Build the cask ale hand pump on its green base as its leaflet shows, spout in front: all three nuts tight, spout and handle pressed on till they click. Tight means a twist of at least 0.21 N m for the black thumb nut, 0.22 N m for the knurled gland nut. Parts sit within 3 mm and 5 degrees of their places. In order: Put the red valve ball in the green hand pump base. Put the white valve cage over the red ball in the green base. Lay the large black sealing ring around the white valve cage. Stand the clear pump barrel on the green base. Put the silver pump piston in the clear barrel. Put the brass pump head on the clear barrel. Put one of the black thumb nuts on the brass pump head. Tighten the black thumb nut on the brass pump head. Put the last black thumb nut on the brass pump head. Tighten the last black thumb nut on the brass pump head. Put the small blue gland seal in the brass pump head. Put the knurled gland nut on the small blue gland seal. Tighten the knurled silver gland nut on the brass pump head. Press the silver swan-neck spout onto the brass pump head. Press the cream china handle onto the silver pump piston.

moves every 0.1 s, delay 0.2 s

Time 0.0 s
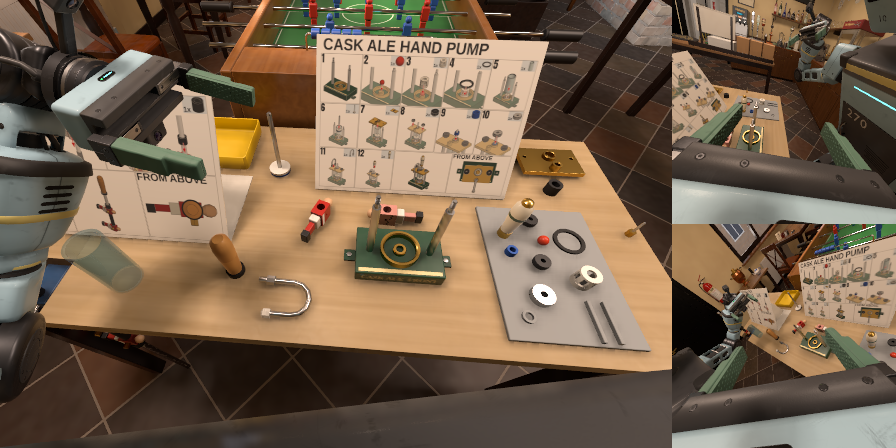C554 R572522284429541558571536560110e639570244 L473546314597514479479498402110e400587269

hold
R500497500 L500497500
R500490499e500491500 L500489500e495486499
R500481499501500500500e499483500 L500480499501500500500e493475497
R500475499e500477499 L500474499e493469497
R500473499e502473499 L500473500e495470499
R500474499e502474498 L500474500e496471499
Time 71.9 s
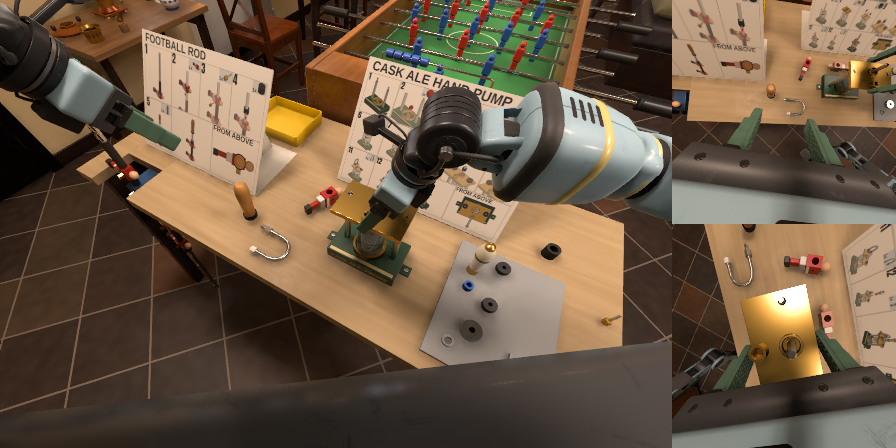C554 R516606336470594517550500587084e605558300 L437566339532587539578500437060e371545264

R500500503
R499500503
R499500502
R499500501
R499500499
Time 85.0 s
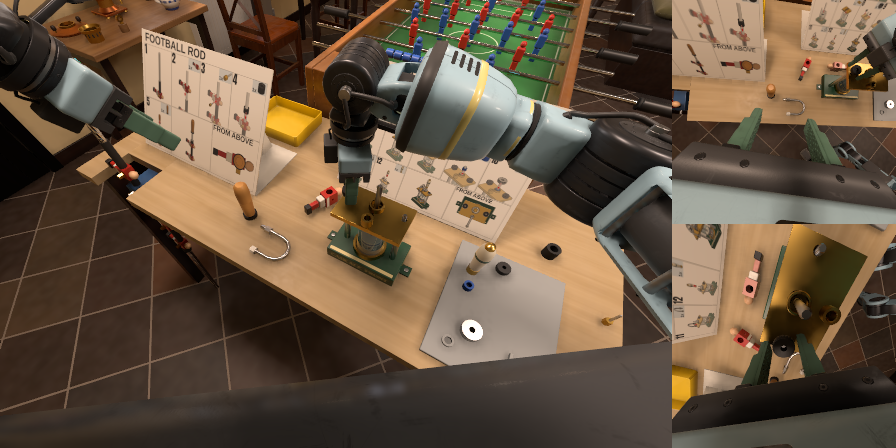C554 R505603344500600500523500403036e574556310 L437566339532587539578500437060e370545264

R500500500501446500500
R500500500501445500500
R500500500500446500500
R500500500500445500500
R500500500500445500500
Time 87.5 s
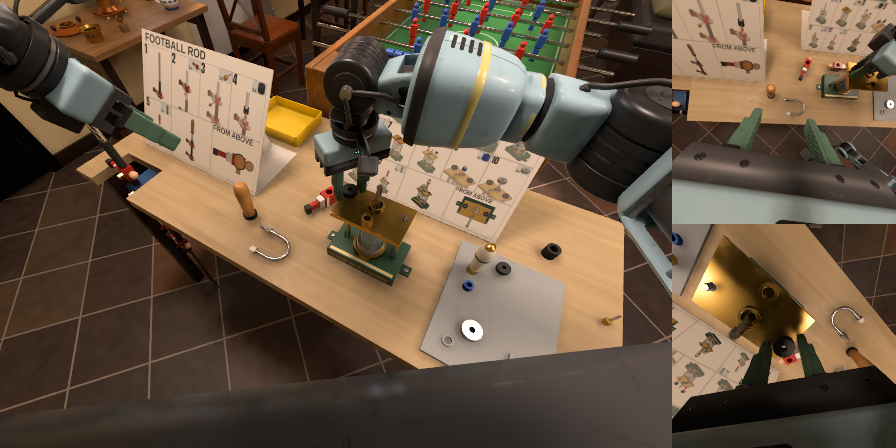C554 R505603344500600500419500441036e575548311 L437566339532587539578500437060e370545264

hold
hold
R500501500500500500482
hold
hold
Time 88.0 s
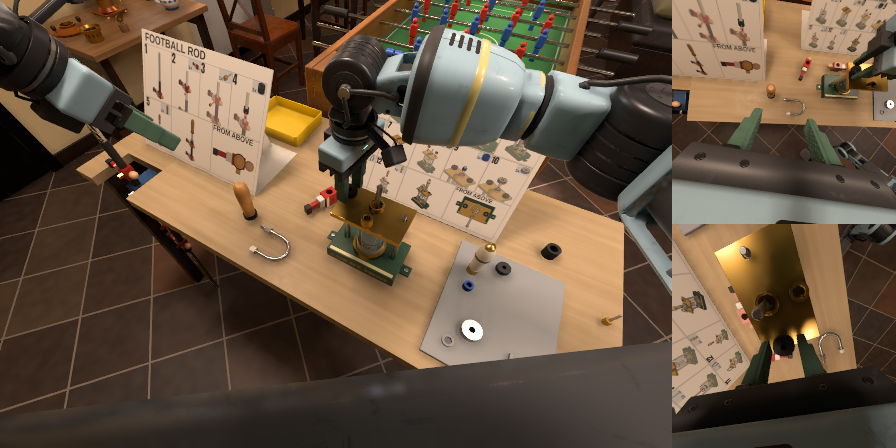C554 R505603344500600500439500421036e575547311 L437566339532587539578500437060e370545264

R500500499
R500500499500504500500
R500500499500523500500
R500500499500543500500
R500500499500553500500e500499500
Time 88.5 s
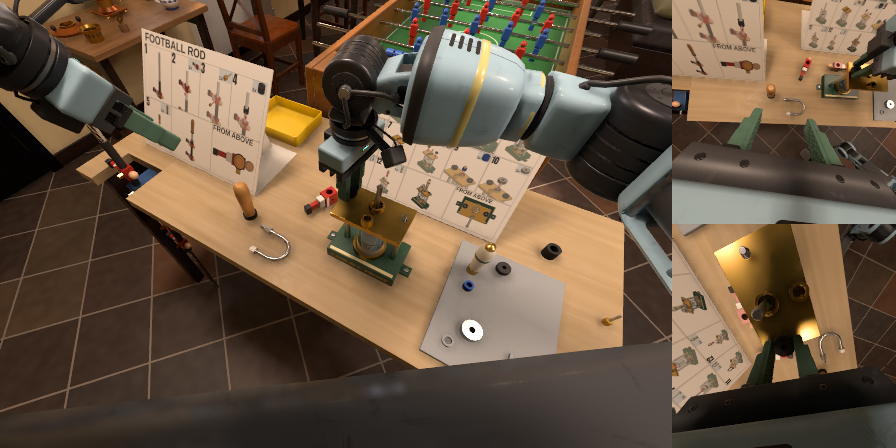C554 R505603344500600500429501430027e575548311 L437566339532587539578500437060e370545264

R500500499500556500500
R500500499500555500500
R500500499500555500500
R499500499500555500500
R499500499500555500500
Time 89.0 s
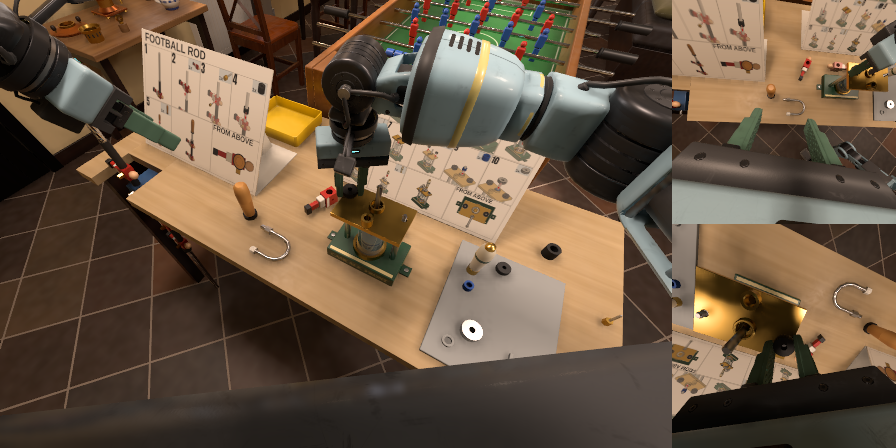C554 R505603344500600500401500513027e575548311 L437566339532587539578500437060e370545264

R500500499500555500500
R500500499500556500500
R500500499500556500500
R499500500500555500500
R499500500500555500500
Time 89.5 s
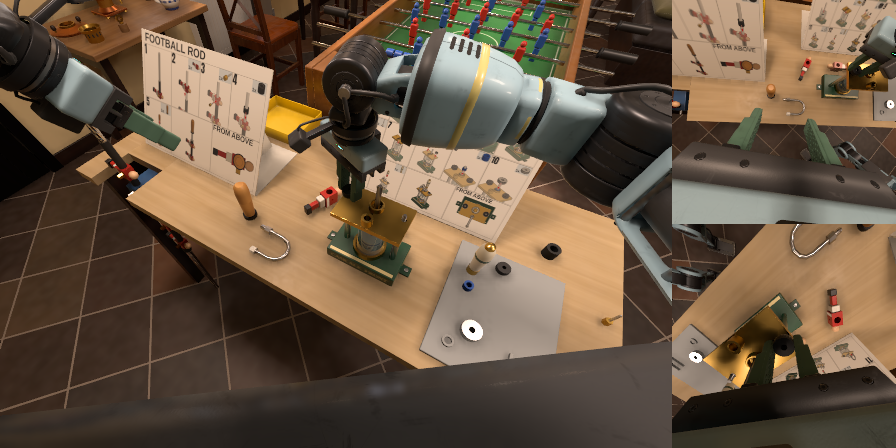C554 R505603344500600500469500595027e575550311 L437566339532587539578500437060e370545264

R499500500500555500500
R500500500500555500500
R500500500500555500500
R500500500500555500500e500500500
R500500499500556500500
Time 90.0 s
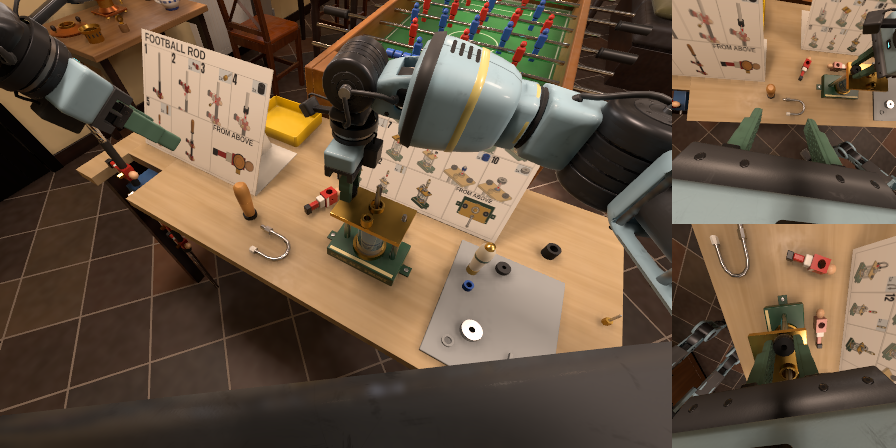C554 R505603344500600500557500582027e575552311 L437566339532587539578500437060e370545264

R500500499500556500500
R500500499500555500500
R500500499500555500500
R500500499500555500500
R500500499500555500500
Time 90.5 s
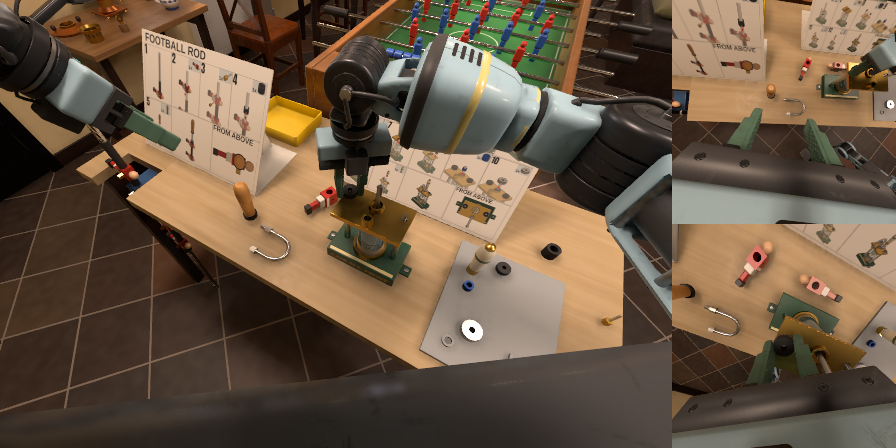C554 R505603344500600500600500493027e575553311 L437566339532587539578500437060e370545264

R500500499500555500500
R500500500500555500500
R500500500500554500500
R500500500500555500500
R500500500500551500500
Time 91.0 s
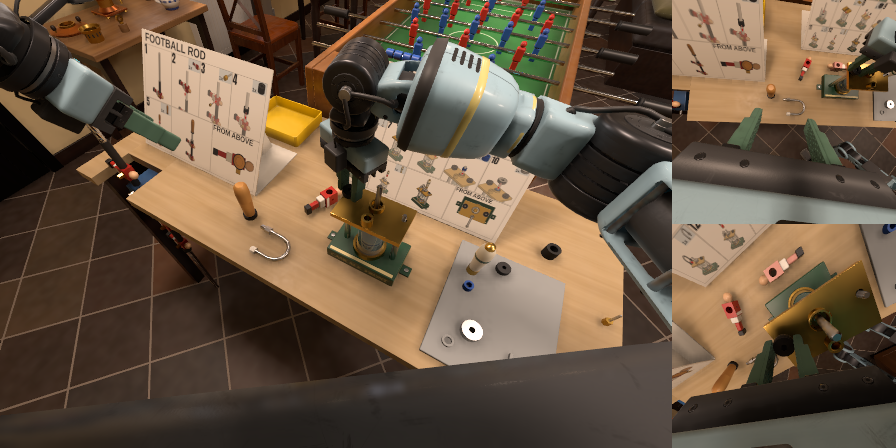C554 R505603344500600500545500411027e574556310 L437566339532587539578500437060e370545264

R500500500500532500500
R500500500500512500500
hold
hold
R500500500500500500514
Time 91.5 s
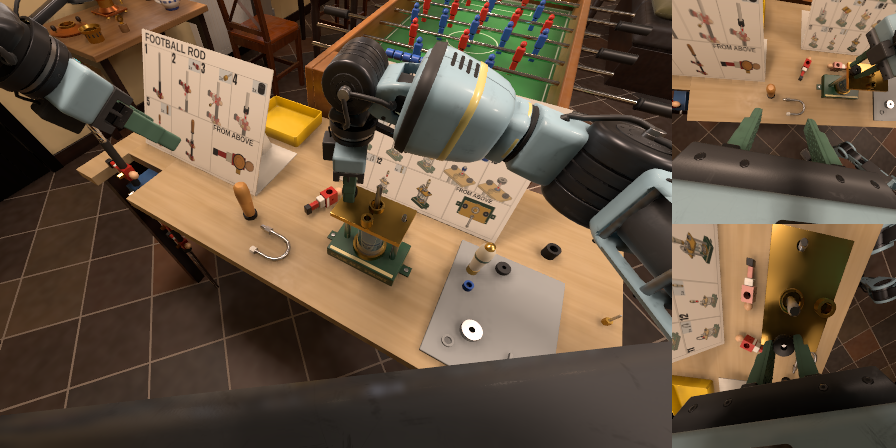C554 R505603344500600500488500401027e574558310 L437566339532587539578500437060e370545264

R500500500500500500509
hold
hold
R500500500500496500500
R500500500500477500500
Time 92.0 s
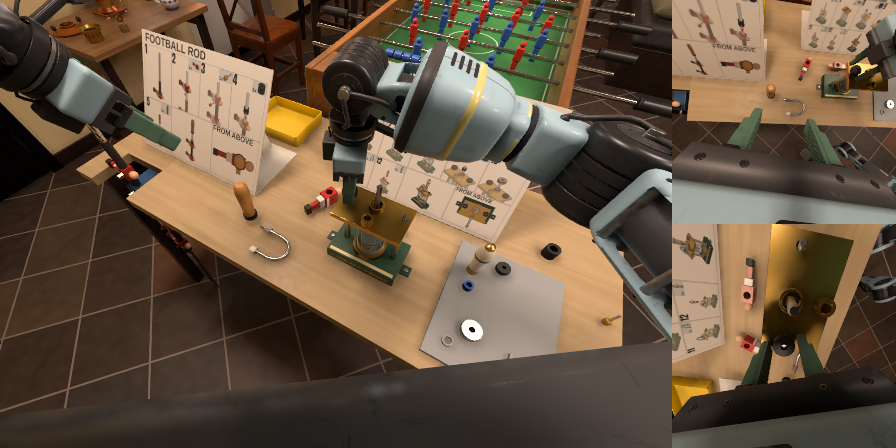C554 R505603344500600500487500401036e574558310 L437566339532587539578500437060e370545264

R500500500500457500500
R500500500500447500500
R500499500500446500500
R500499500500446500500
R500500500500445500500
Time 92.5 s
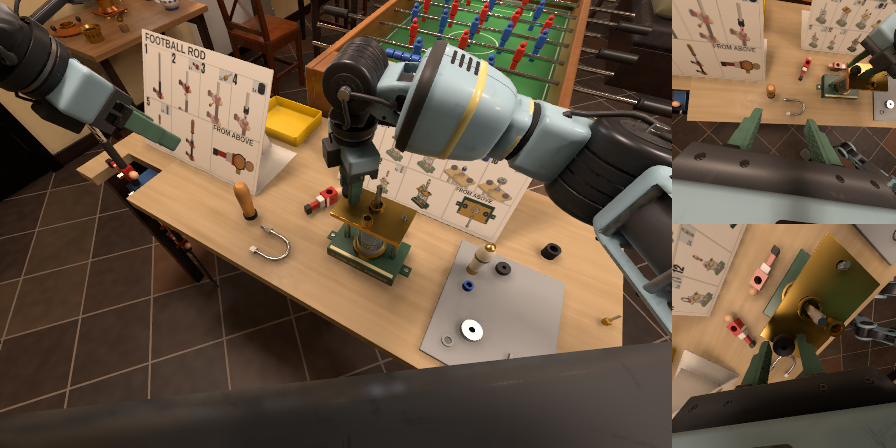C554 R505603344500600500549500413036e574556310 L437566339532587539578500437060e370545264

R500501500500445500500
R500500500500444500500
R500500500500444500500
R500500500500445500500
R500500500500445500500
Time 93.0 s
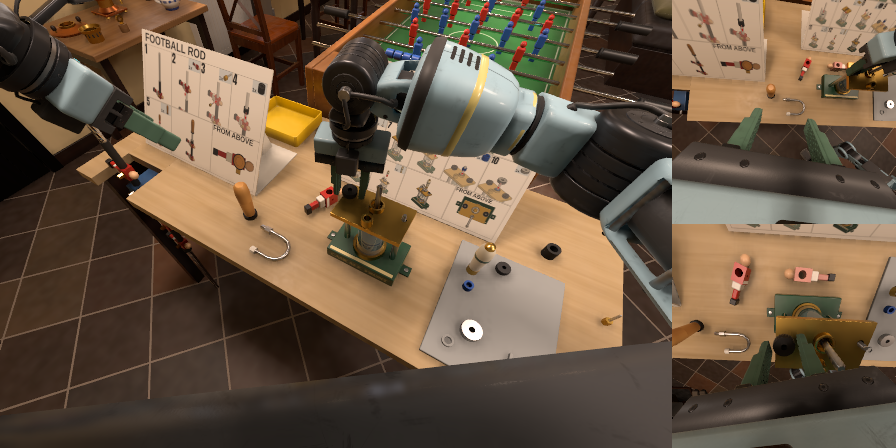C554 R505603344500600500600500497036e575553311 L437566339532587539578500437060e370545264

R500500500500445500500
R500500500500445500500
R500500500500446500500
R500500500500446500500
R501500500500445500500
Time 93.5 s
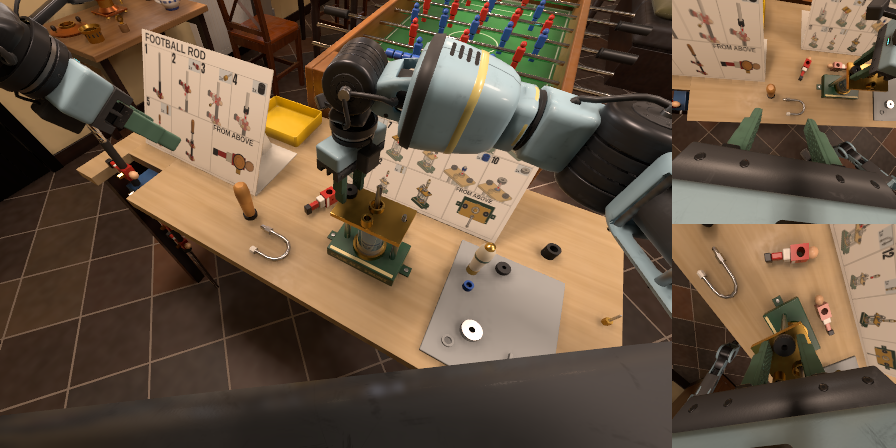C554 R505603344500600500554500584036e575551311 L437566339532587539578500437060e370545264

R500500500500445500500
R500499500500445500500
R499499500500445500500
R500500500500445500500
R500501500500445500500
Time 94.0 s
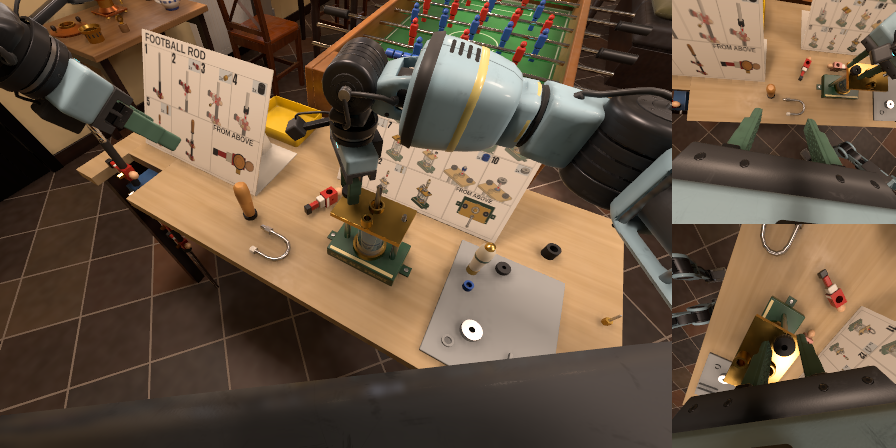C554 R505603344500600500447500585036e575550311 L437566339532587539578500437060e370545264

R501500501500445500500
R500500500500446500500
R500500500500445500500
R500500500500445500500
R500500500500445499500
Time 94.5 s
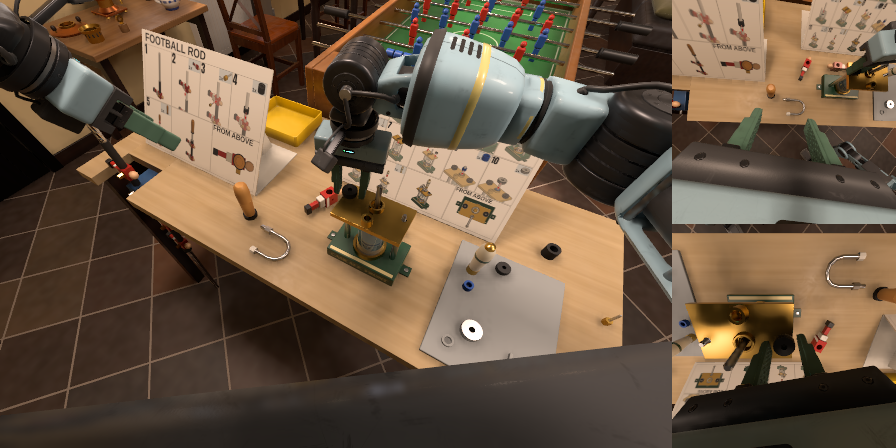C554 R505603344500600500400500499036e575549311 L437566339532587539578500437060e370545264

R500500500500446499500
R499500500500449500500
R500500500500468500500
R500500500500488500500
hold
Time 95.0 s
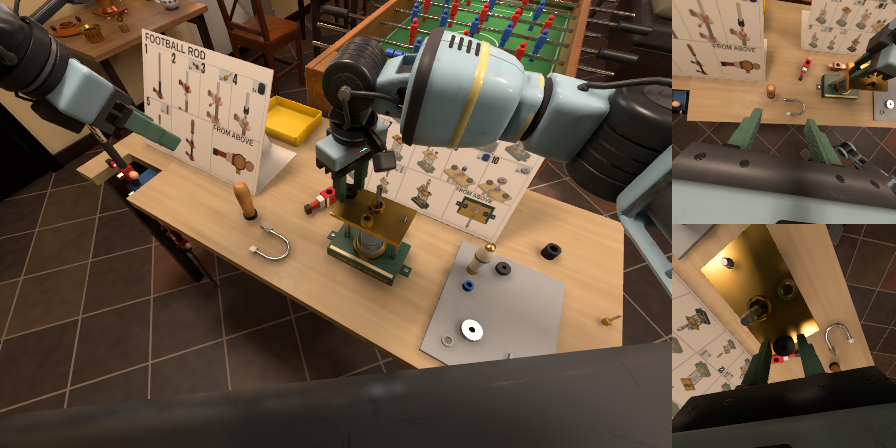C554 R505603344500600500436500423036e575548311 L437566339532587539578500437060e370545264

R500500500
R500500500500500500482
hold
hold
hold
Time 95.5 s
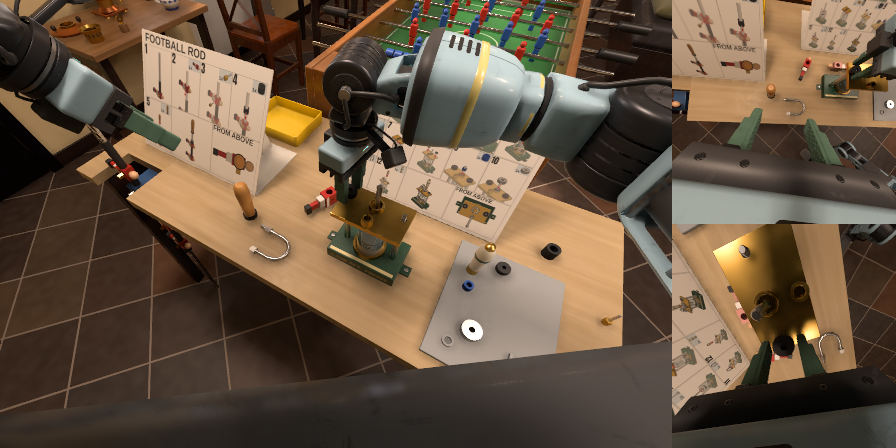C554 R505603344500600500440500420028e575548311 L437566339532587539578500437060e370545264

R500500499500504500500
R500500499500523500500
R500500499500544500500e500498500
R500500499500553500500
R500500499500555500500
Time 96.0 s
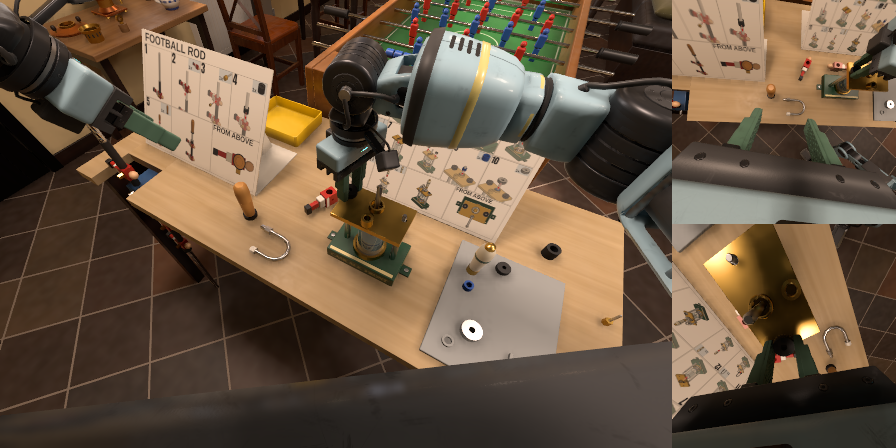C554 R505603344500600500417500444027e575548311 L437566339532587539578500437060e370545264

R500500499500555500500
R500500499500555500500
R500500499500555500500
R499500499500555500500
R499500499500556500500
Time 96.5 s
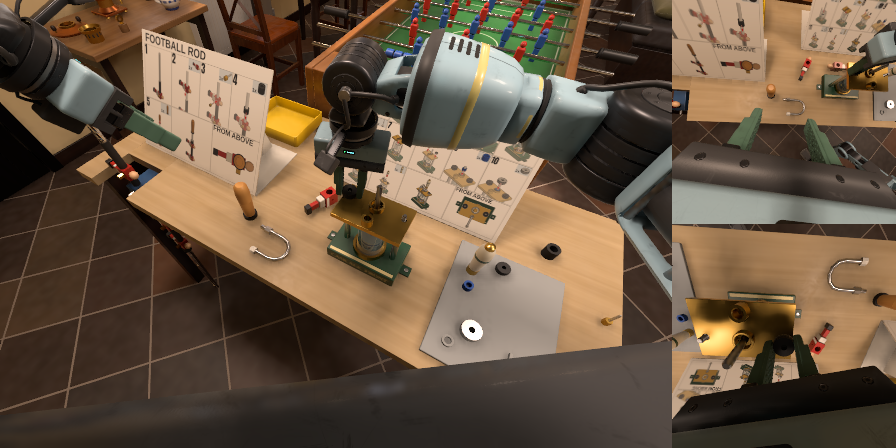C554 R505603344500600500409500542027e575549311 L437566339532587539578500437060e370545264

R499500499500555500500
R499500499500555500500
R499500499500554500500
R499500499500555500500
R499500500500555500500e501500500
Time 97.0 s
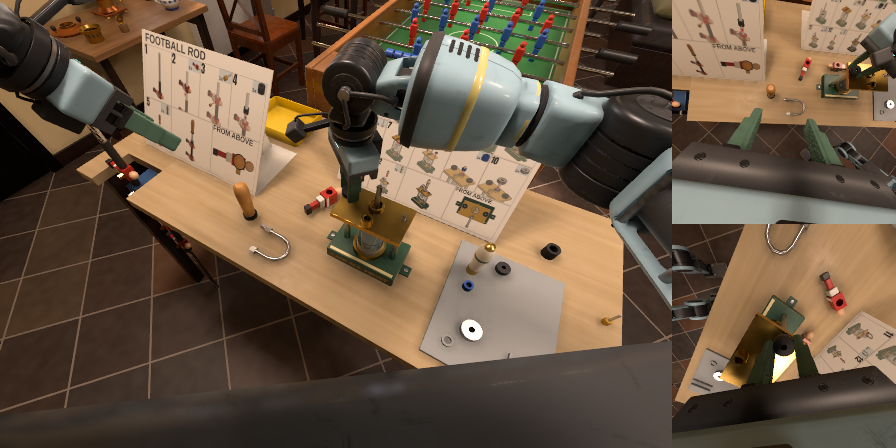C554 R505604344500600500490500599027e575551311 L437566339532587539578500437060e370545264

R499500500500554500500
R499500500500555500500
R499500500500555500500
R499500499500555500500
R499500500500555500500
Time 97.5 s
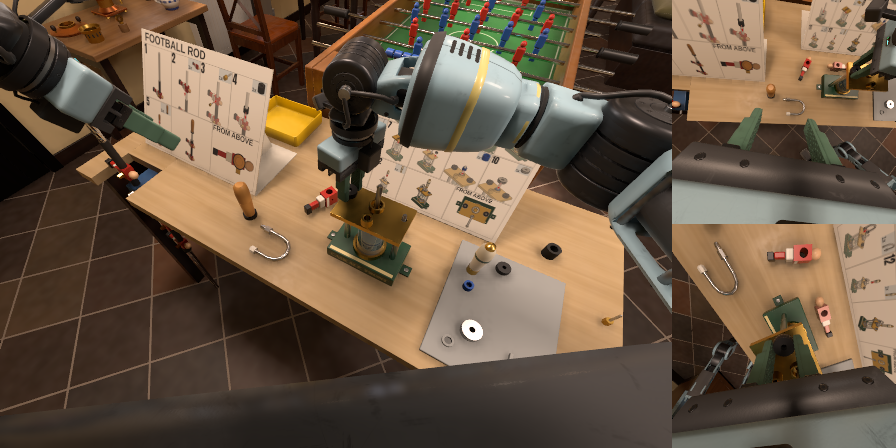C554 R505603344500600500585500552027e575551311 L437566339532587539578500437060e370545264

R499500500500555500500
R499500500500555500500
R499500500500555500500
R499500500500555500500
R499500500500554500500
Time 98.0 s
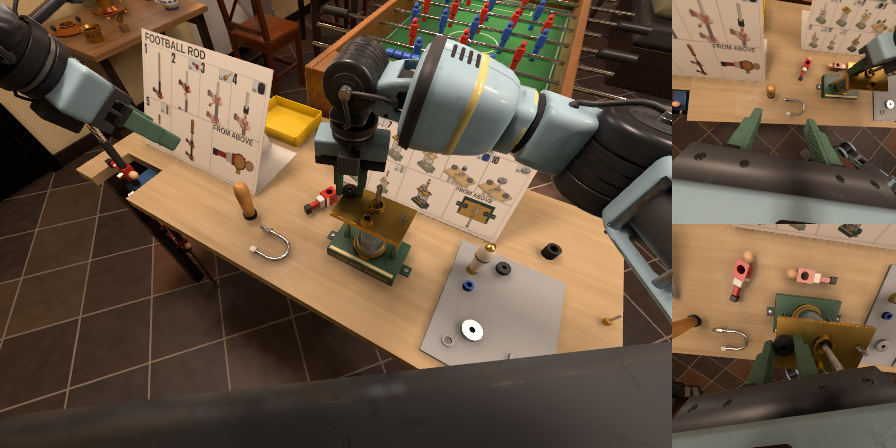C554 R505603344500600500588500453027e575554311 L437566339532587539578500437060e370545264

R500500500500555500500
R500500500500555500500
R500500500500556500500
R500500500500551500500
R500500500500532500500
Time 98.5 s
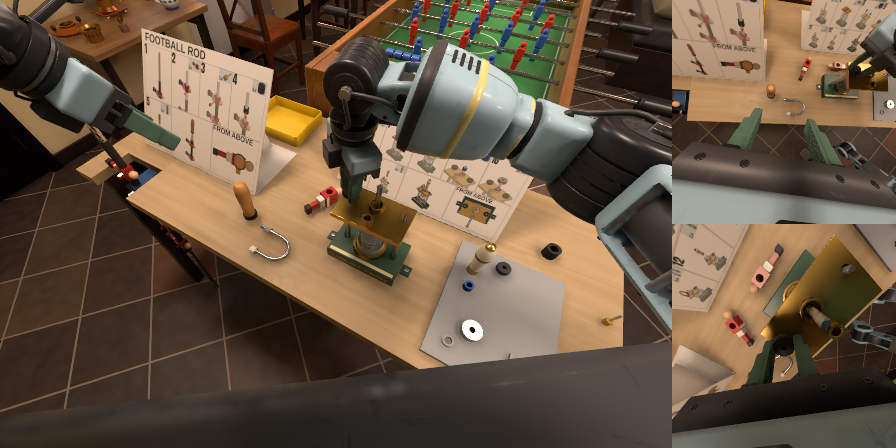C554 R505603344500600500516500401027e574557310 L437566339532587539578500437060e370545264

R500500500500512500500
hold
hold
R500500500500500500515
R500500500500500500509
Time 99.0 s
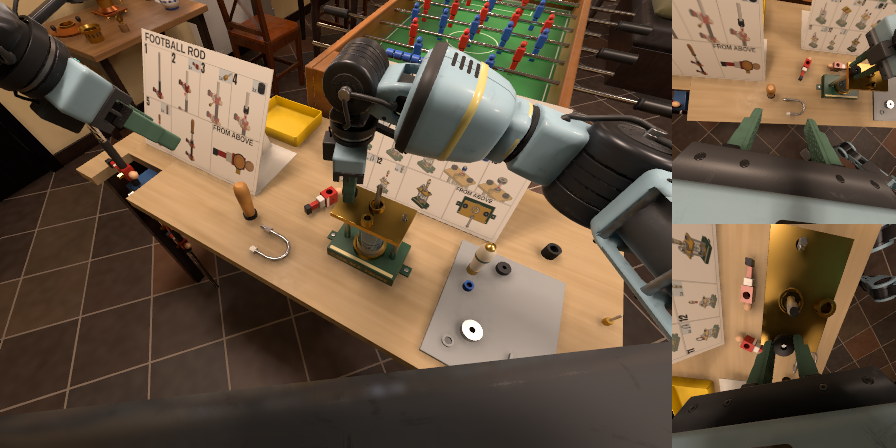C554 R505603344500600500487500401027e574558310 L437566339532587539578500437060e370545264

hold
hold
R500500500500496500500
R500500500500477500500
R500500500500456500500
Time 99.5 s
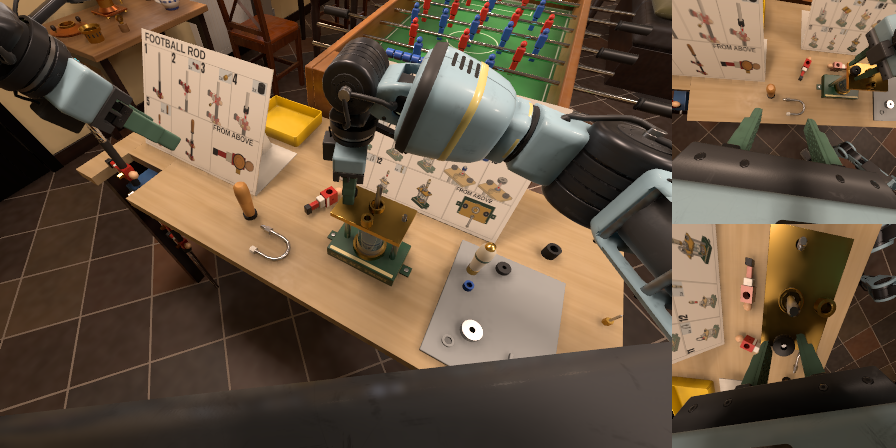C554 R505603344500600500489500401036e574558310 L437566339532587539578500437060e370545264

R500500500500447500500
R500499500500445500500
R500499500500445500500
R500500500500445500500
R500500500500445500500
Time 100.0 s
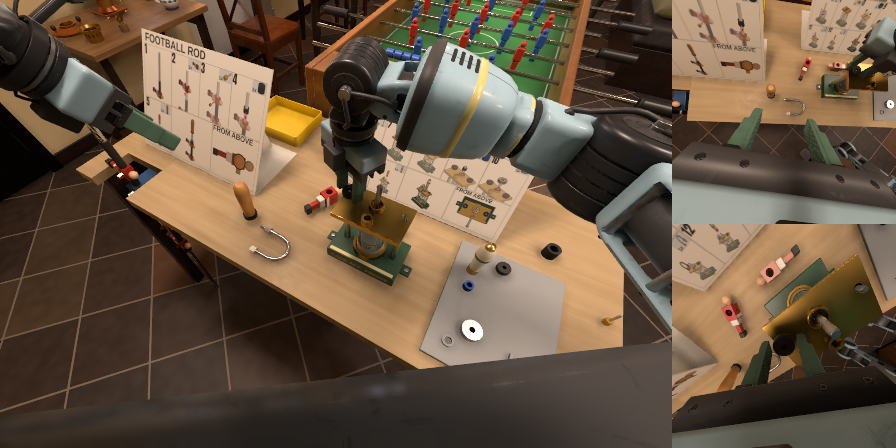C554 R505603344500600500573500432036e574555310 L437566339532587539578500437060e370545264

R501500500500445500500
R501500500500445500500
R500500500500445500500
R500500500500445500500e501493501
R500500500500445500500
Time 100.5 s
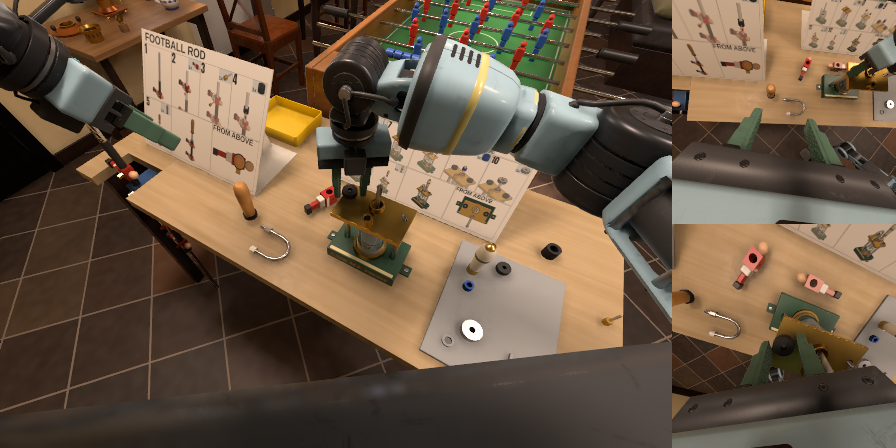C554 R505603344500600500596500528036e575553311 L437566339532587539578500437060e370545264

R500500500500445501500
R500500500500445501500
R500500500500446500500
R499499500500445500500
R499500500500445500500
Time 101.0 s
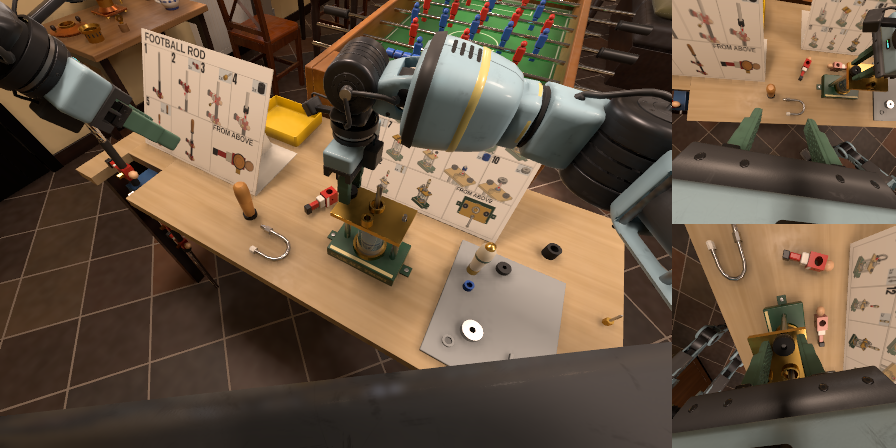C554 R505603344500600500516500599036e575550311 L437566338532587539578500437060e370545264

R500500500500445500500
R500500500500445500500
R500500500500445500500
R500500500500445500500
R500500500500446500500
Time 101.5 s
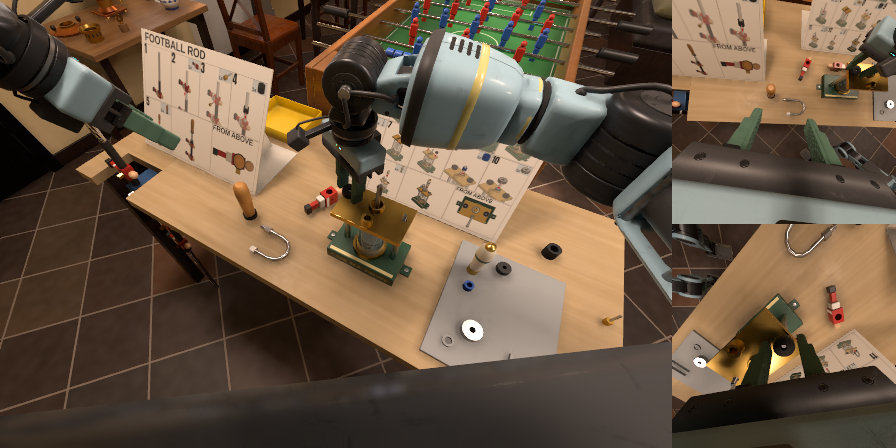C554 R505603344500600500430500572036e575549311 L437566338532587539578500437060e370545264

R501500500500445500500
R501500500500445500500
R500500500500445500500
R500500500500445500500
R500500500500445500500
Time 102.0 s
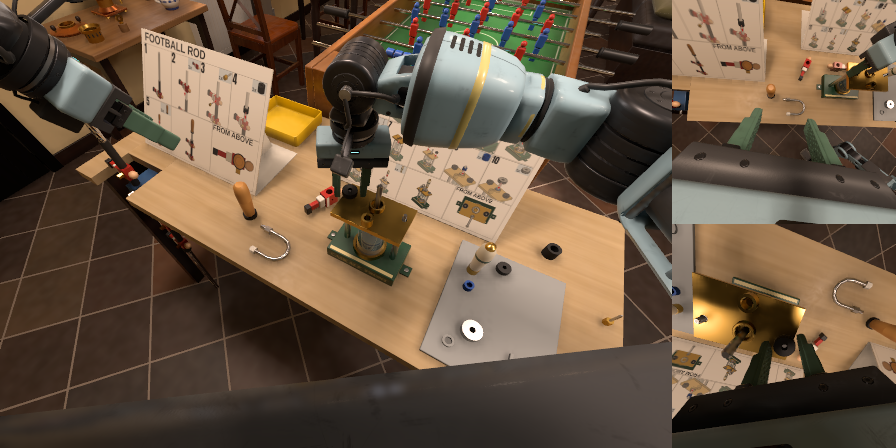C554 R505603344500600500402500478036e575548311 L437566338532587539578500437060e370545264

R500500500500449500500
R500500500500468500500
hold
hold
hold
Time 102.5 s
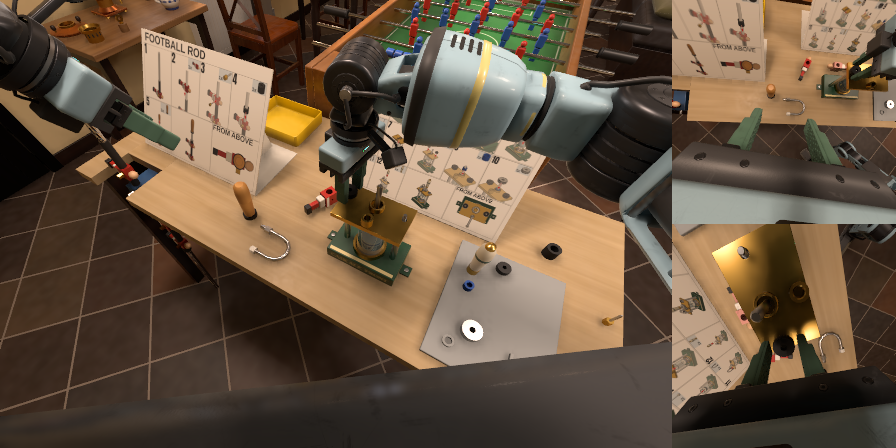C554 R505603344500600500440500420036e575547311 L437566338532587539578500437060e370545264

R500500500500500500482
hold
hold
hold
R500500500500512500500
R500500500500534500500
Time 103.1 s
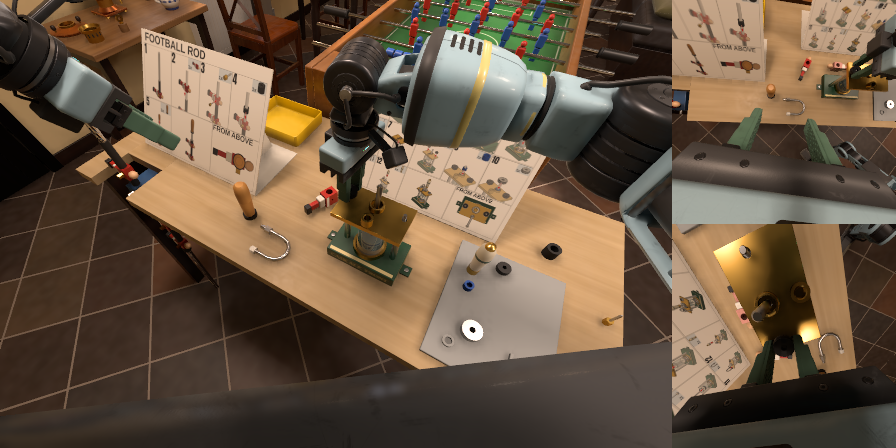C554 R505603344500600500440500420027e575547311 L437566338532587539578500437060e370545264

R500500500500550500500e499498500
R499500500500554500500
R499500500500555500500
R499500500500555500500
R500500500500555500500
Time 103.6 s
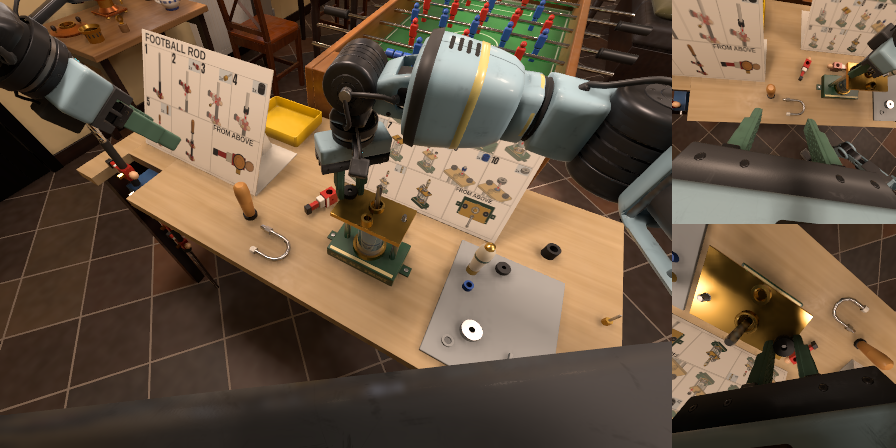C554 R505604344500600500400500492027e575548311 L437566339532587539578500437060e370545264

R500500500500555500500
R500500500500556500500
R500500500500555500500
R500500500500555500500
R500500500500555500500
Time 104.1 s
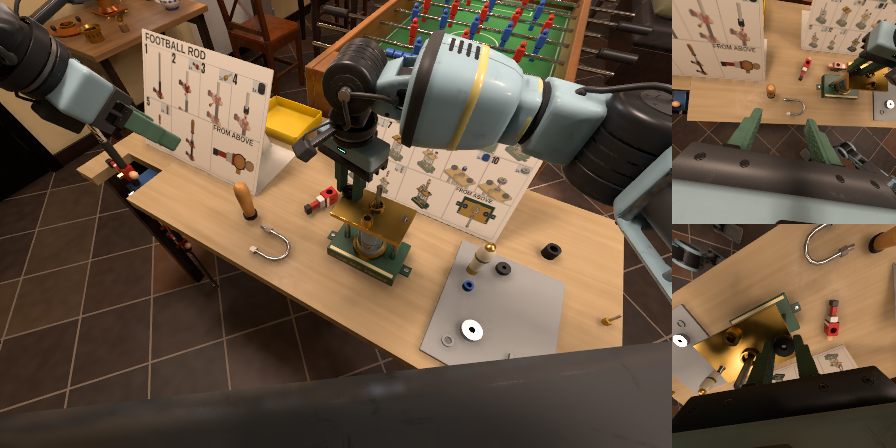C554 R505604344500600500442500581027e575549311 L437566339532587539578500437060e370545264

R500501500500556500500
R500501500500555500500
R500501500500555500500
R500500500500555500500
R501500499500555500500e502500500
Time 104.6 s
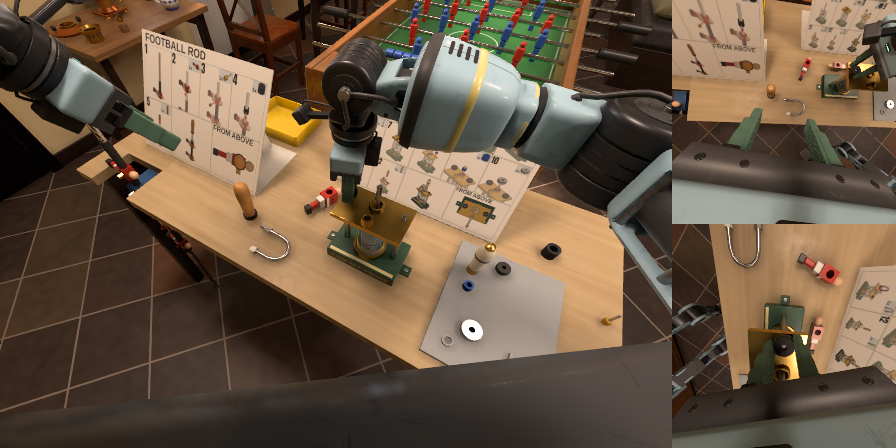C554 R505604344500600500539500592027e575551311 L437566339532587539578500437060e370545264

R501500499500555500500
R501500499500555500500
R500500499500555500500
R500500499500555500500
R500500499500555500500
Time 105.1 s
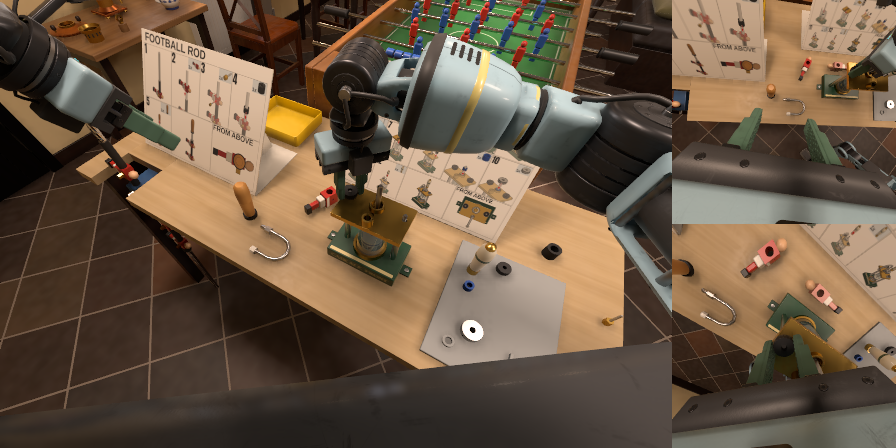C554 R505603344500600500599500513027e575552311 L437566339532587539578500437060e370545264

R500500499500554500500
R500500499500554500500
R500500499500554500500
R500500499500555500500
R500500499500555500500
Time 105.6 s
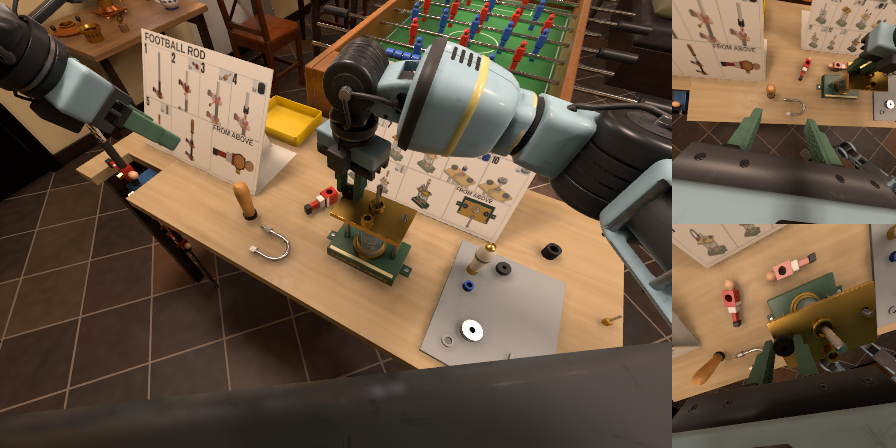C554 R505603344500600500563500422027e575555310 L437566339532587539578500437060e370545264

R499500500500555500500
R499500500500543500500
R499500500500521500500
hold
R499500500500501500500
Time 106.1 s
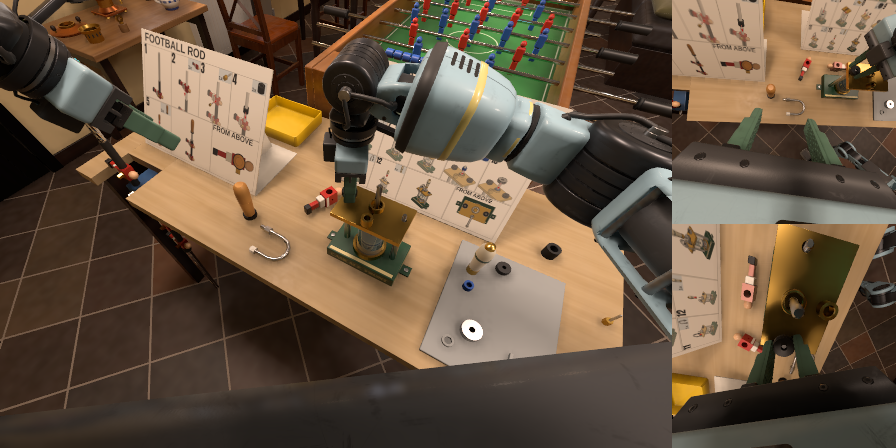C554 R505604344500600500488500401027e574557310 L437566339532587539578500437060e370545264

hold
hold
R499500500500499500515
R499500500500499500509
R500500500
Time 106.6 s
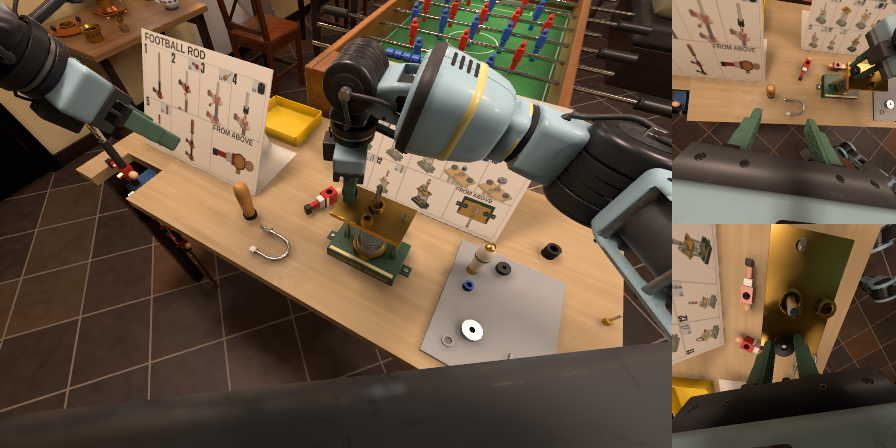C554 R505604344500600500488500401035e574557310 L437566339532587539578500437060e370545264

hold
R501500500500488500500
R501500500500466500500
R500500500500451500500
R500500500500446500500
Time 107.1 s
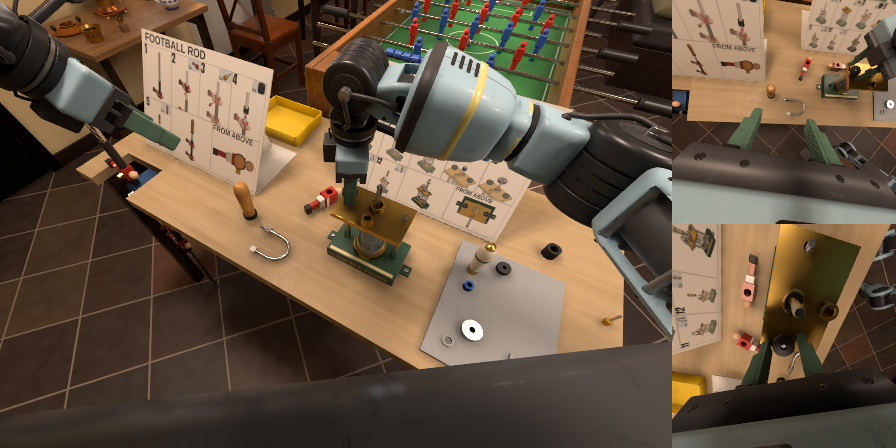C554 R505604344500600500511500401036e574557310 L437566339532587539578500437060e370545264

R501500500500445500500
R501500500500445500500
R500500500500445500500
R500500500500445500500
R500500500500445500500
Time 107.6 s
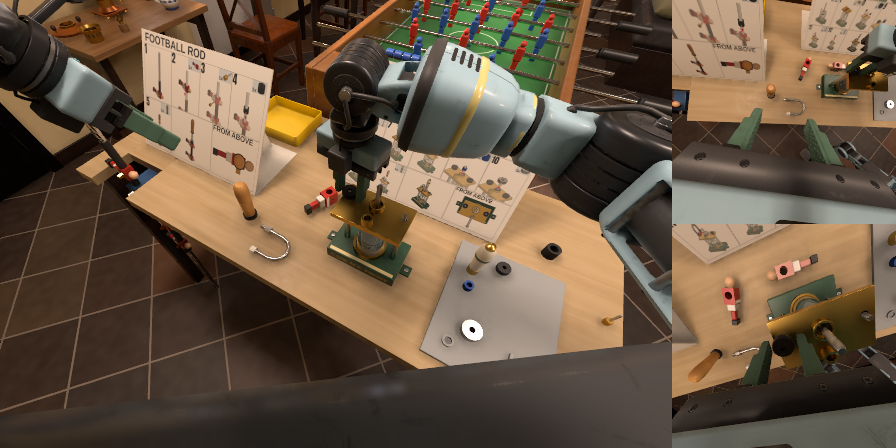C554 R505604344500600500591500458036e575554311 L437566339532587539578500437060e370545264

R500500500500445500500
R500500500500445500500
R500499500500446501500
R500499500500445501500
R500500500500445500500
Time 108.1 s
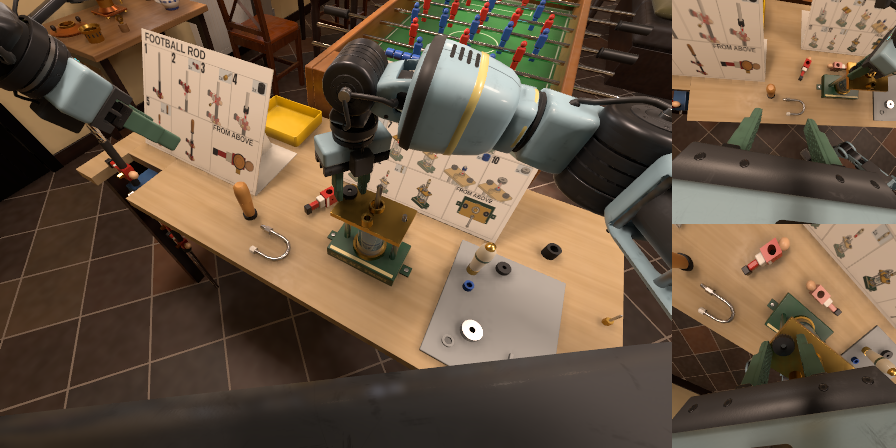C554 R505603344500600500583500555036e575552311 L437566339532587539578500437060e370545264

R500501500500445500500
R499500500500445500500
R499500500500445500500
R499500500500445500500e501493500
R500500500500445500500
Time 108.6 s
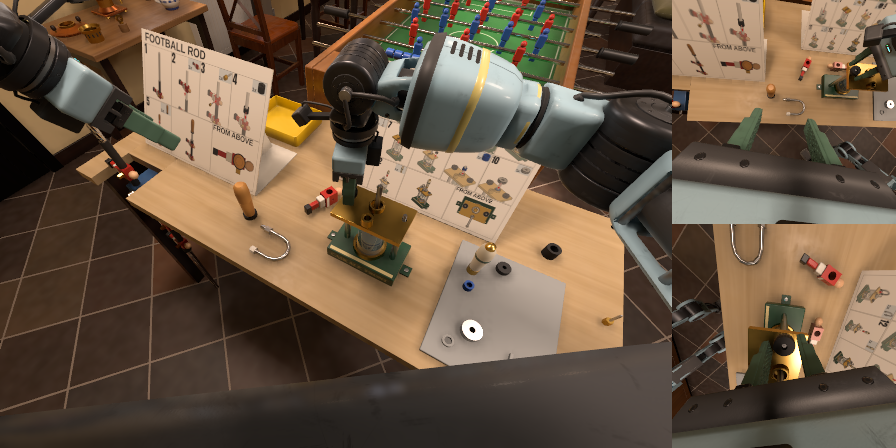C554 R505603344500600500495500600036e575551311 L437566339532587539578500437060e370545264

R501499500500445500500
R500501500500445500500
R500501500500446500500
R500500500500445500500
R500499500500444500500
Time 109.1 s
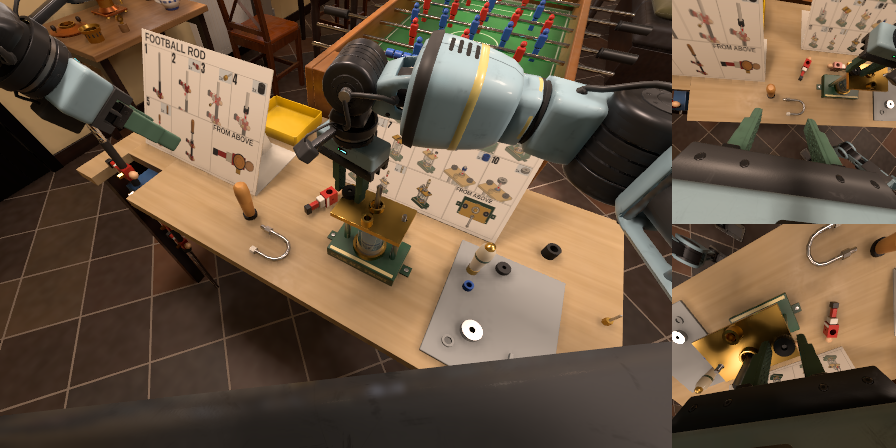C554 R505604344500600500412500548036e575549311 L437566339532587539578500437060e370545264

R500500500500445500500
R500500500500446500500
R501500500500445500500
R501500501500444500500
R500500501500457500500
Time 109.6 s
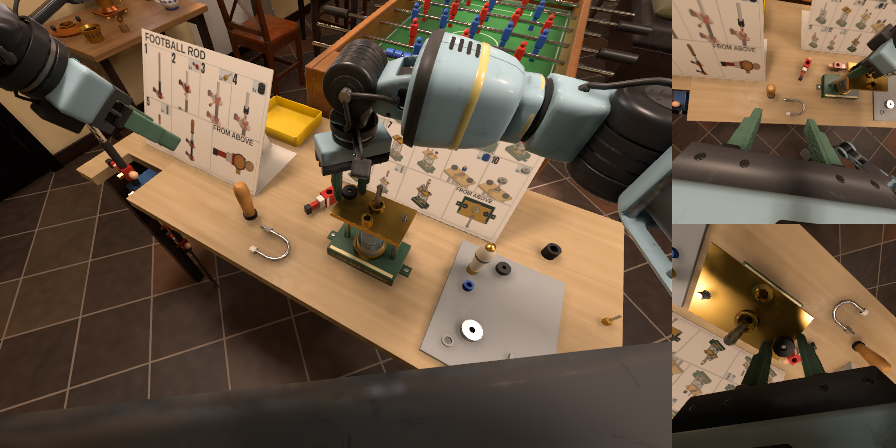C554 R505604344500600500414500449036e575548311 L437566339532587539578500437060e370545264

R500500500500479500500
hold
R500500500
R500500500500500499482
hold
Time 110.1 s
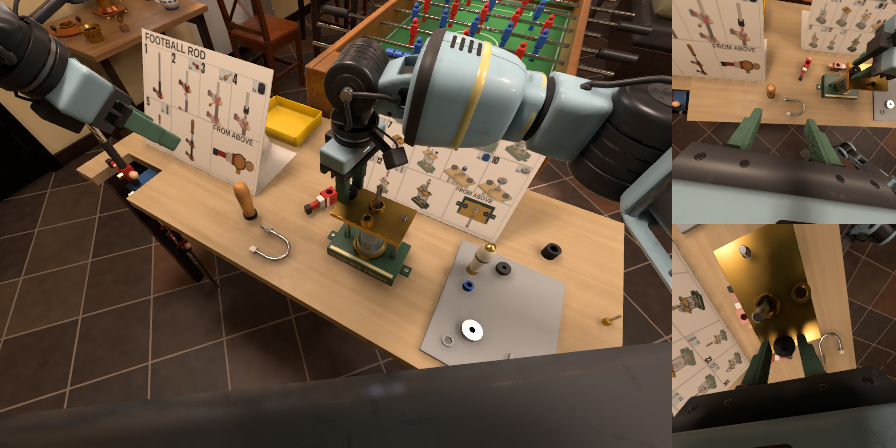C554 R506604344500600500440500420036e575547311 L437566339532587539578500437060e370545264

R500500500500500500500
hold
R500500500500504500500
R500500500500523500500
R500500500500542500500
R500500500500552500500
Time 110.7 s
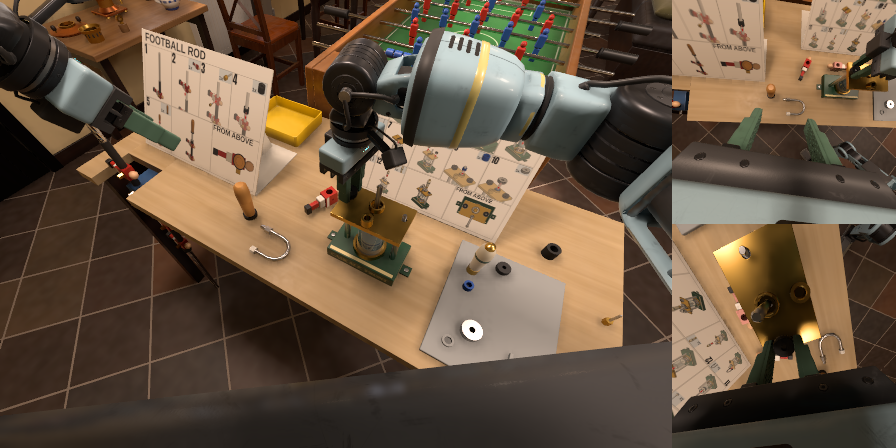C554 R506604344500600500435500424027e575547311 L437566339532587539578500437060e370545264

R500500500500554500500
R500500500500555500500
R500500500500554500500
R500500500500554500500e500499500
R500500500500553500500
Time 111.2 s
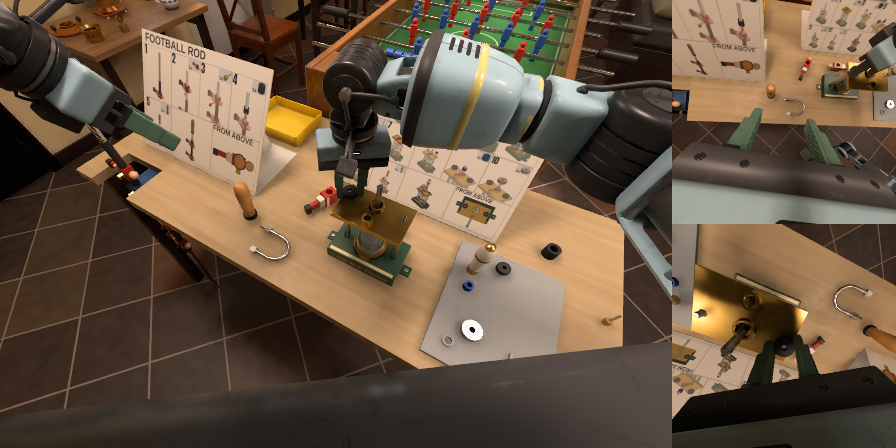C554 R505604344500600500401500511027e575549311 L437566339532587539578500437060e370545264

R500500500500554500500
R500500500500554500500
R501500500500554500500
R501500499500553500500
R501500499500554500500
